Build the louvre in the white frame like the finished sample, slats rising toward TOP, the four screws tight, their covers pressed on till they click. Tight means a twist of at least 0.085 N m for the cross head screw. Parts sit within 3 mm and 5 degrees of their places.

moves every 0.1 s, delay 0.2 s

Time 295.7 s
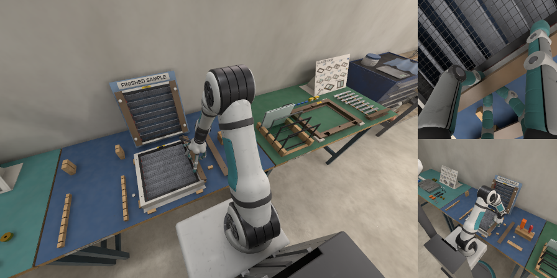C550 R477692383477597493590524537029t500479645i599466640m513519645r487519646l410469644e511546334

R500502499i504501497m499497499l496500498
Rt500499500i505500497m500498499r501498499l495500498
Ri506500496r500498499l494499497
Ri507499495m501499500l494499497
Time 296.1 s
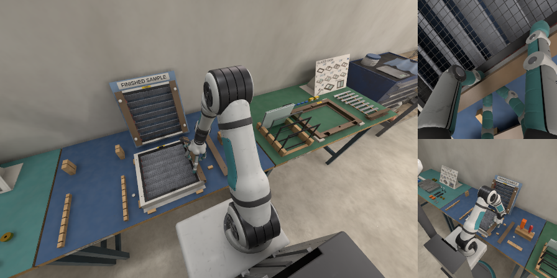C550 R477694383477597493590524537030t500479645i598466641m513520646r487519646l408469643e510547335

Rt500501499m500499499r501498499l495499497
Rt500501500i502500499m500499500r501499500l499500499
R500500499t500500501i498500501m499500500r501500500l503501502
Rt500499500m500501500r500501500
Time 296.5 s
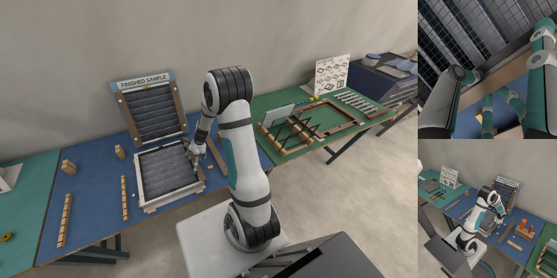C550 R477694383476597493590524537030t500478645i603466637m514520646r487519646l401467639e510548335

Rr499501500
Rt500497500i498500501m501501499
Ri498501502m501501500r499501500
Rt500496501i498501502m502501499r498501499
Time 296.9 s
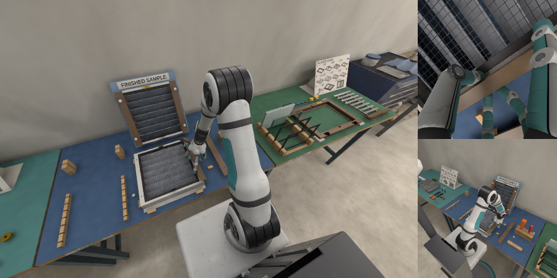C550 R477694383477597493590524536032t500478644i601466639m514522646r486521646l404468641e510548335

R501499499499500500500
Rt500497501i501500499
Rm501499500
Rt500497500m501501500r498500499
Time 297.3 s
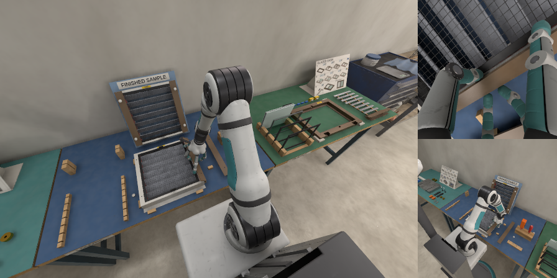C550 R477694383477597492590525536039t500474645i599467640m515523645r484524646l404468642e510548335

R500499499t500498500
R499499498t500499500
Rt500501500m501500501r499499500
hold
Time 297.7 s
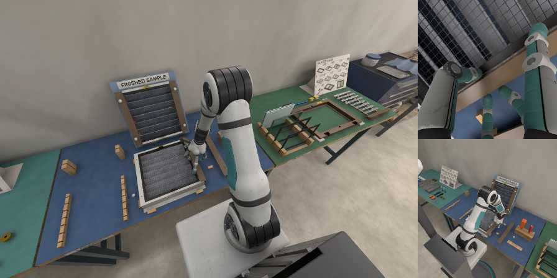C550 R477694383477597492590525536042t500472645i597468642m516524645r483524645l404468642e510548335

hold
Rr500498500
Rt500497501i506498496m501501500r498499501l496499497
Rt500496501i511497492m502502500r498500501l490497493
Rt500496501i509498493m503502500r497500501l488496491
Rt500497500i511497491l489497492
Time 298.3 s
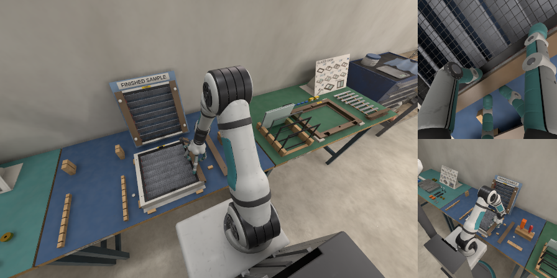C550 R476694382477597492590525536042t500473645i597468642m517525646r483525646l404468641e510548335

Rt500498500i508498493m501500500r498500500l492498493
Rr498500500l495499496
Rl497499497
Ri502500498r499500500l498499498
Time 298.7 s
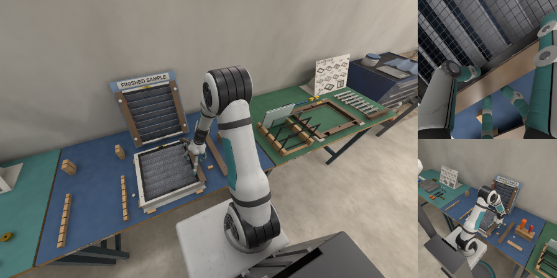C550 R476694382477597492590525536049t500468646i609464633m520527646r480526647l391464632e510548335

R501499499i501500499r501500500
R501499498501499500500
R500499497
R499498497500498500500
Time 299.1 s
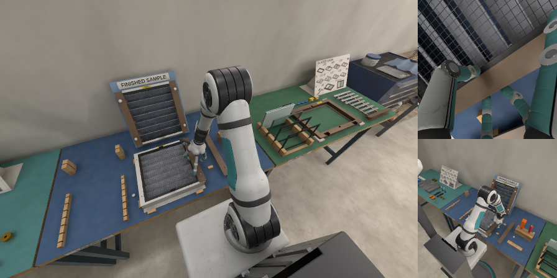C550 R476694382477597492590525536049t500468646i612464629m519526646r480526647l388463629e510548335

R498499497
R498499498
R498499498
R498499498
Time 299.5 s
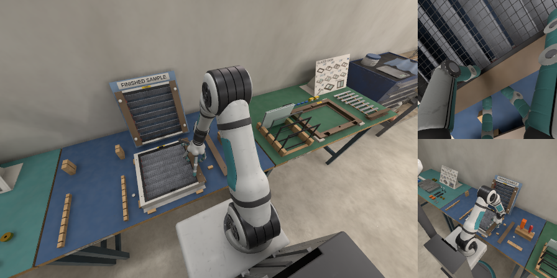C550 R475694381477597492589524538049t500468646i612464629m519526646r481526647l388463629e510547334

R498499498
R498499499
Rm499499500
hold
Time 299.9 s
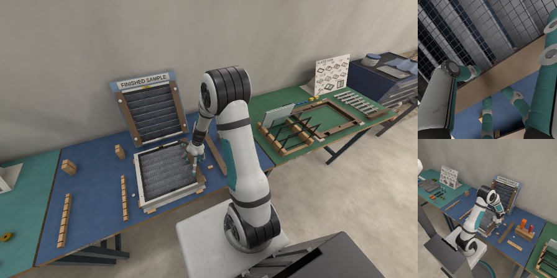C550 R474694381477597492589524538049t500468646i612464629m519526646r481526647l388463629e509547334

Rr501499499
hold
Rm500499500
hold
R500500499
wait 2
Rm500498500
Rr501498500
hold
R501500498
R502500498
R503499497
R504499496
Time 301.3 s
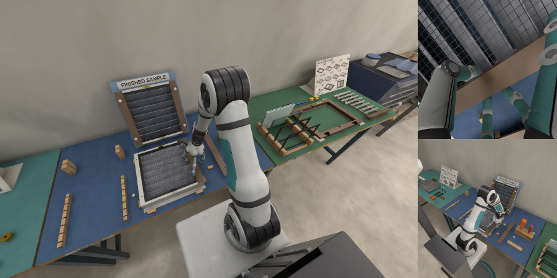C550 R474694381477597492589524538049t500468646i612464629m519527647r481527647l388463629e509547334

R503500496
Rr499499500
R501499499
R501499499m499499499
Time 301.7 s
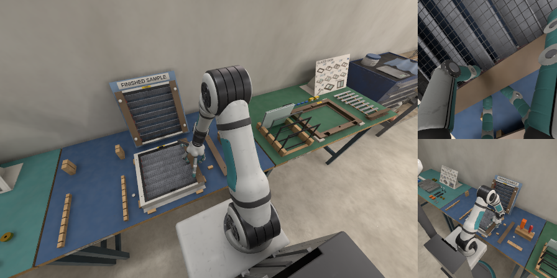C550 R475694380477597492589524538048t500468646i612464629m519526647r482526646l388463629e509547334

hold
R501497499t500497500m501501499r497502500
R502493500m502502499r497503500
R502488500500499500500r497503500
R503485501500497500500m501502500r499502500
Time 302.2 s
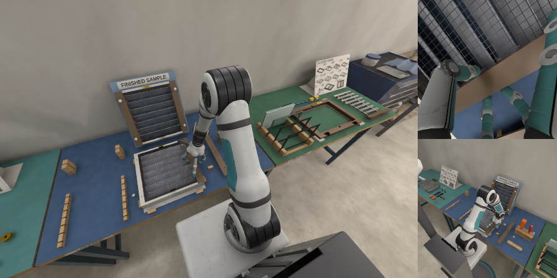C550 R475693379477597492589524538050t500467646i612464629m519526646r480526647l388463629e509547333

R505484501501492500500
R507486503502486499500m500501501r501500500
R508490503503480498500
R509493504504475498500
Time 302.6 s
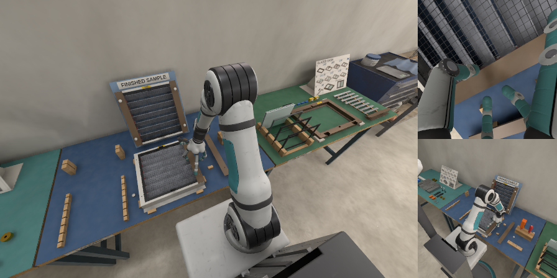C550 R476687380478597491585524546054t500465646i612464629m520528646r479529647l388463629e511544331

R510494504504472498500
R511494504505472498500
R511494504505472498500
R510495503504472498500
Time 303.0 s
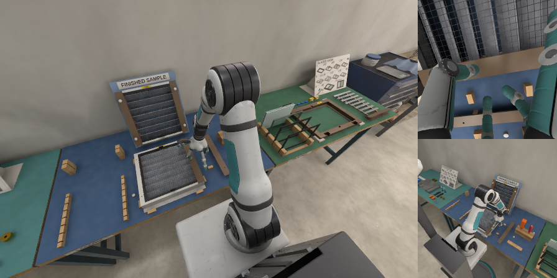C550 R480685382485598490563518576054t500465646i612464629m521528647r479528647l388463629e512543329

R509495503504471498500
R509494503505471498500
R509493504505472498500
R510494504505472497500
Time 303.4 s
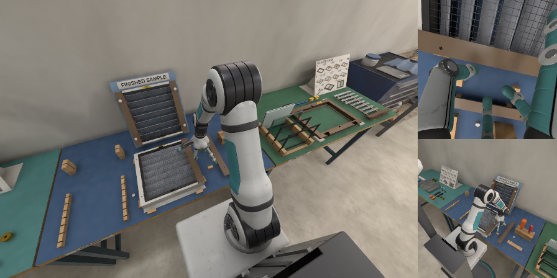C550 R484683384491599491526511596054t500465646i612464629m521528647r479528647l388463629e512542328

R511495504505472497500
R511495503504472498500
R511495504504472498500
R511497505503472499500
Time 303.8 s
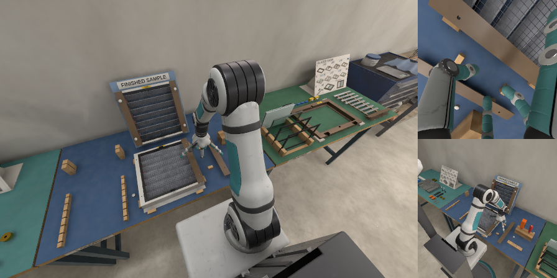C550 R489681386498600496484503599054t500465646i612464629m521528647r479528647l388463629e513541326

R511500505502472499500
R512503506501471499500
R513504506501471500500
R512504506500471500500
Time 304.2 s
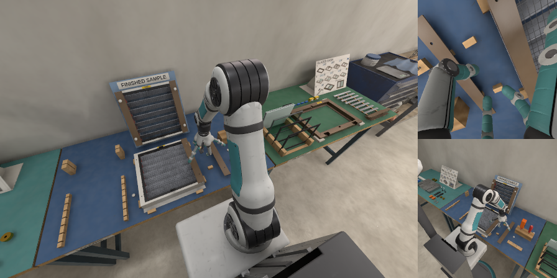C550 R493680388500600500444500583054t500465646i612464629m521528647r479528647l388463629e514540325

R512504506500471500500
R512504507500471500500
R512504506500472500500
R512504506500472500500
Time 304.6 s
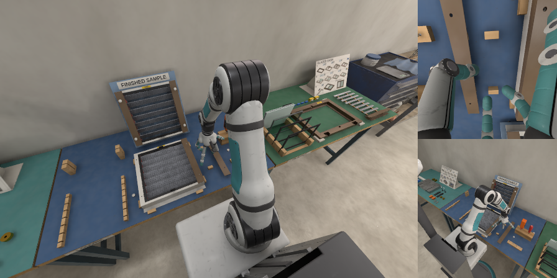C550 R498682391500600500414500552054t500465646i612464629m521528647r479528647l388463629e516541328

R512504506501471500500
R512505506501471500500
R512506506500472500500
R512508507500473500500
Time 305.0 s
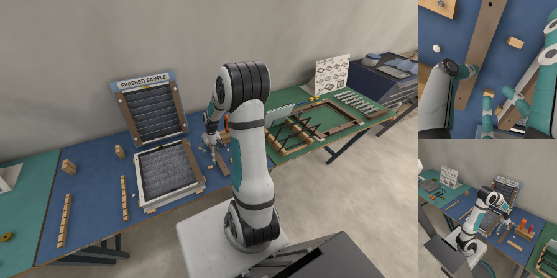C550 R503684394500600500401500511054t500465646i612464629m521528647r479528647l388463629e518543331

R511511506500476500500
R510515505500480500500
R508517504500485501500
R507515502500490501500
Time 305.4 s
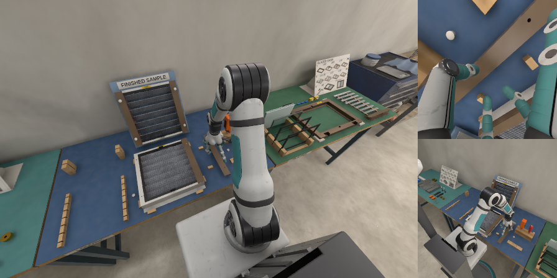C550 R507689397500600499404500474054t500465646i612464629m521528647r479528647l388463629e519545335

R505510501500494500500
R502504500
hold
hold
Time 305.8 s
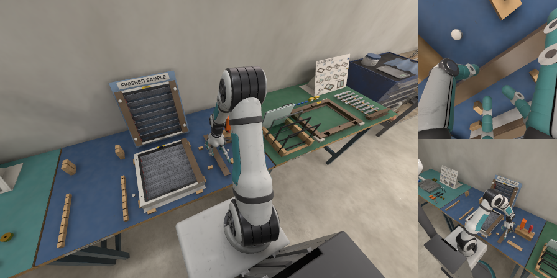C550 R509695398499600499408499461054t500465646i612464629m521528647r479528647l388463629e520549339

R501499499
R501500499
R501502499501500500500
R500505499
R500507498
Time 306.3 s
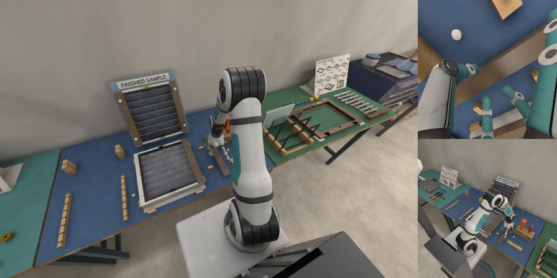C550 R509695398499600499408499461054t500465646i612464629m521528647r479528647l388463629e520549340

R500509499
R501509499
R501507499
R501505499
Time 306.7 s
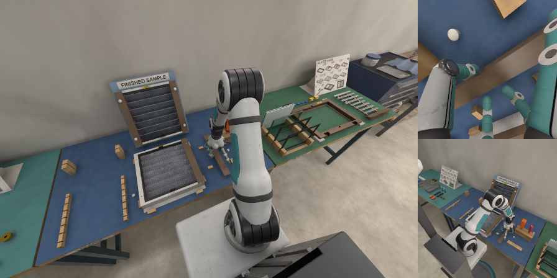C550 R509699398500600500408500461054t500465646i612464629m521528647r479528647l388463629e519551341

R500503499501500500500
R500501499
hold
hold
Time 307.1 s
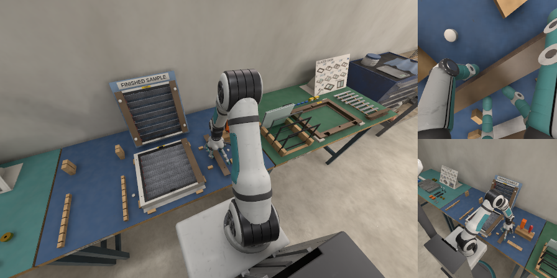C550 R509701398500600501408500461054t500465646i612464629m521528647r479528647l388463629e519553343

Rt500503500m498497500r502497500
Rt500506500m496494500r504494500
R501500500t500509500m494492500r506492500
Rt500504500m497496500r503496500
Rm500500499r500500499
R501499499t500502499i499500501m499497498r501497498l501500501
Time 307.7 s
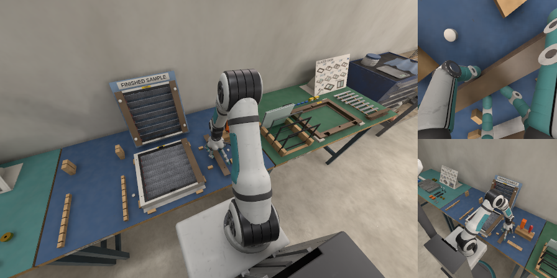C550 R509701398500600501408500461044t500470646i612464629m518524647r482524647l388463629e519553343

Rt500506497i495502505m497494497r503494497l503501503
Ri494502505l506502505
Ri494502505l506502505
Ri494502505l506502505
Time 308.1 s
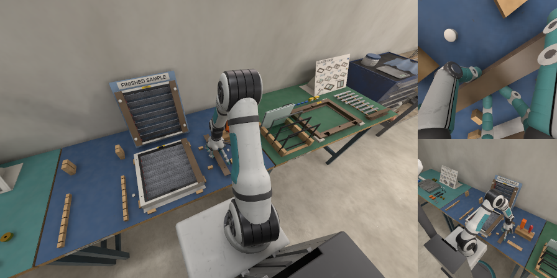C550 R509701398500600501408500461042t500471646i612464630m517523646r483523646l388463630e519553343

Rt500506498i494502505l506502505
Ri494502504r502496499l506502504
Ri494502504l506502504
Ri495501503m499496499l506502504
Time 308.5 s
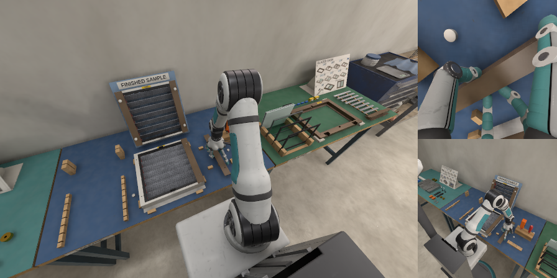C550 R509701398500600501408500461041t500471646i605466636m516523646r484523646l395466636e519553343

Ri494502504r501495498l506502504
Ri494502503l507502504
Rm498495498l507502504
Ri497501501l507503503
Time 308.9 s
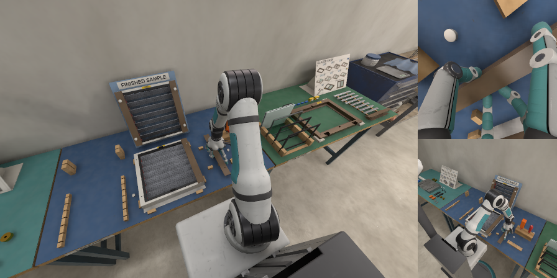C550 R509701398500600501408500461041t500471646i598468641m516523646r484523646l402468640e519553343

Ri496501502
hold
R501498500
R500496500
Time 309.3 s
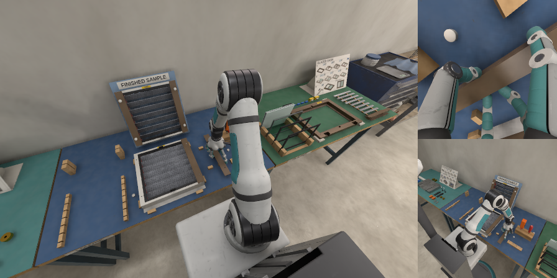C550 R509701398500600501408500461041t500471646i592470644m516523646r484523646l410470644e519553343

R500495500
R500495499
R501496499
R501497499
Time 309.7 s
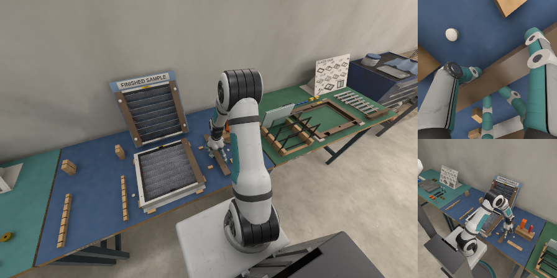C550 R509700398500600501408500461041t500471646i591470644m516523646r484523646l410470644e519552342

Ri498501501m499495498
hold
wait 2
R500493499
R499487499
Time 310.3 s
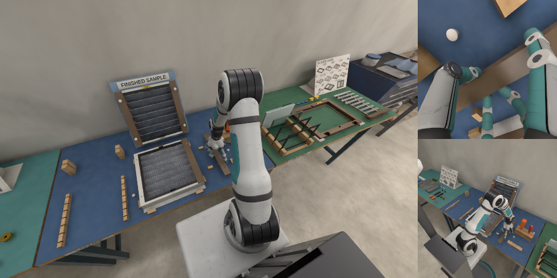C550 R509699398500600501408500461041t500471646i590470645m516523646r484523646l410470644e519552342

R499482499
R499479498499500500500
R495477497499502500500
R490478496499504500500
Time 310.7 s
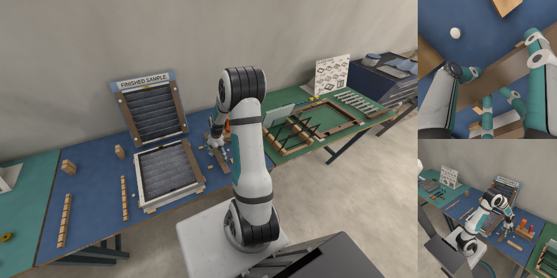C550 R509694398500600501408500461041t500471646i590470645m516523646r484523646l410470644e519549339

R483480492500508500500
R476483487500512500500
R469485481500516500500t500507497m500495498r500494498
R464486478500519500500
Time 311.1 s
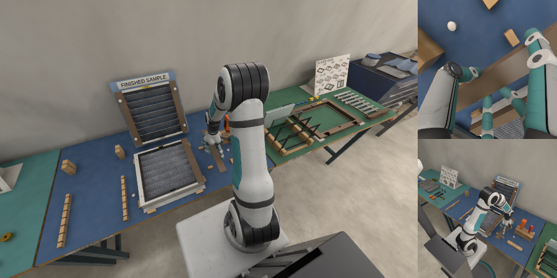C550 R503685395500600500405500469041t500471646i590470645m516523646r484523646l410470644e518544333

R463487478500520500500
R464489480500522500500
R467492483500524500500
R469495485499525501500
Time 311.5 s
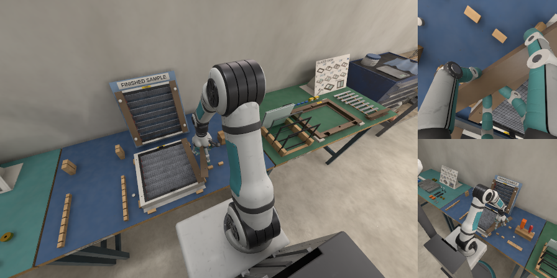C550 R488680387500600500400500497041t500471646i590470645m517523646r483523646l411470644e513540326

R472497486499526501500
R474498487500527501500
R474498486500528500500
R474498486500528500500
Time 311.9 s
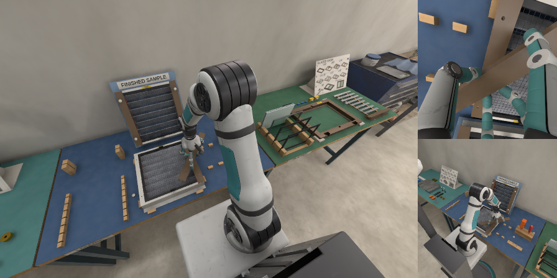C550 R474679380500600500406500534041t500471646i590470645m517523646r483523646l411470644e508539322

R474499487500528501500
R474498487500527501500
R473498487500527501500
R472498487500528501500
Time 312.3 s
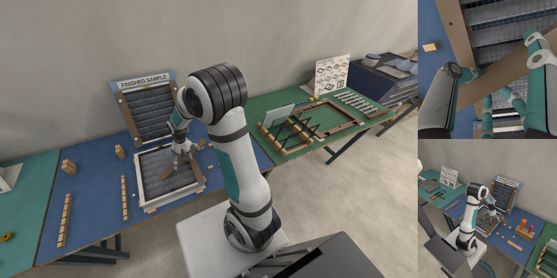C550 R463678375500600500428500570041t500471646i589470645m517523646r483523646l411470644e503540319

R472499487500528501500
R472499488500527500500
R473500489499527500500
R474500490499528501500
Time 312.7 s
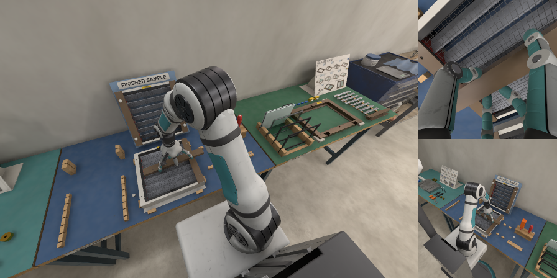C550 R450678369500600500462500593041t500471646i589470645m517523646r483523646l411470644e498541318

R474501490500528501500
R474501489500527501500
R474501490500527500500
R474500490500528500500
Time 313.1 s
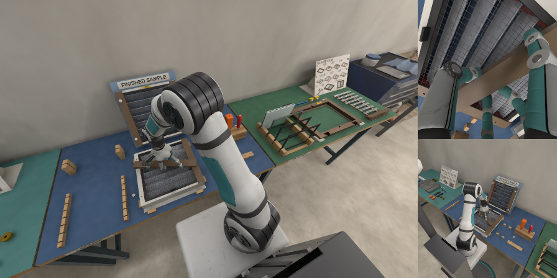C550 R438679365500600500502500600041t500471646i589470645m517523646r483523646l411470644e492543317

R473500490500528501500
R472500490500528501500
R473501490500527500500
R474501490500527500500
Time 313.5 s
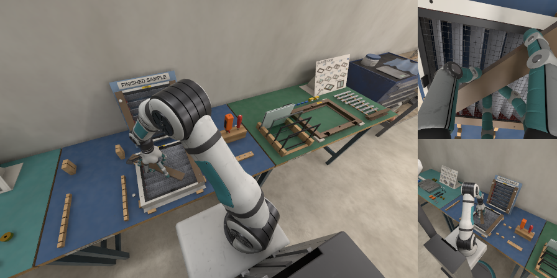C550 R426680361500600500542500591041t500471646i589470645m517523646r483523646l411470644e486547316

R475501490500527501500
R475502490501526500500
R477505492501522499500
R480508494501519499500
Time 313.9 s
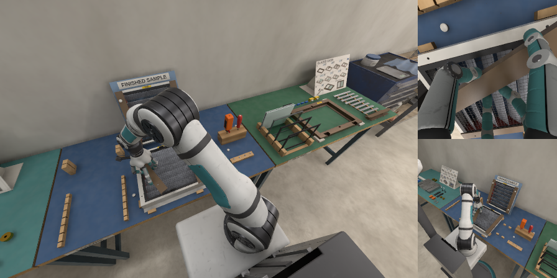C550 R414681357501600500575500566041t500471646i589470645m517523646r483523646l411470644e479551315

R483510495501515498500
R485512496501512497500m500495500l500501501
R488511496501508498500
R492507497501505499500
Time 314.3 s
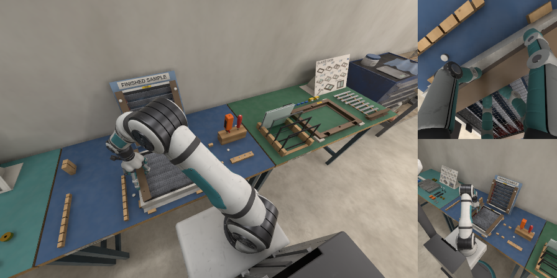C550 R406686354504600501589496545041t500471646i589470645m517523646r483523646l411470644e472557315

R496502498500503500500
R500500499500501500500
hold
hold
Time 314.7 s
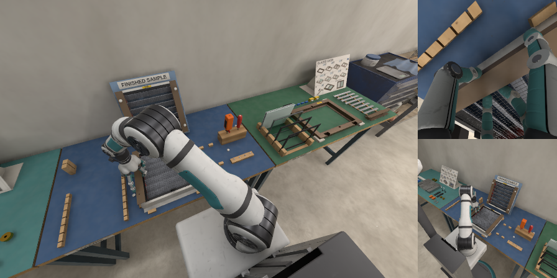C550 R402689353506600501592494538041t500471646i589470645m517523647r483523646l410470645e468562315

hold
hold
hold
R502497500m499495498r500495499
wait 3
